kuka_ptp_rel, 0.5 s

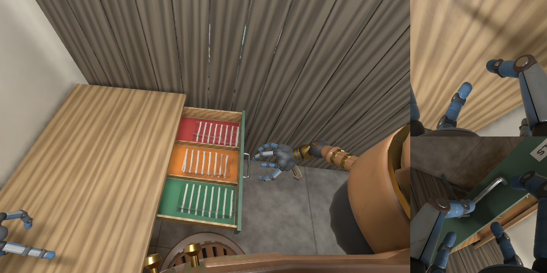R joints 99 60 -128 86 114 -45 -98, 463 -417 785, 28 65 -71, 28 65 71, 49, tips 0 -22 179, 80 0 179, 0 47 182, -80 0 179. L joints 93 111 -142 129 69 -29 0, 343 555 998, 13 -5 -99, -79 60 -14, 44, tips 0 32 179, 146 0 157, 0 -32 179, -146 0 157. Torso joints 507. Base. Head -15 57. Camera 100 -18 1738, 52 -14 -84, -26 -97 0

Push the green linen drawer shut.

R: PTP_REL {A1 -0.75, A2 -1.29, A3 -0.19, A4 -0.78, A5 -0.80, A6 0.77, A7 0.33}
R: GRIP(31.1)
R: SET_index({index_x 57.2, index_y 0.0, index_z -22.0})
R: SET_middle({middle_x 0.0, middle_y -13.1, middle_z -2.3})
R: SET_ring({ring_x -57.0, ring_y 0.0, ring_z -21.0})
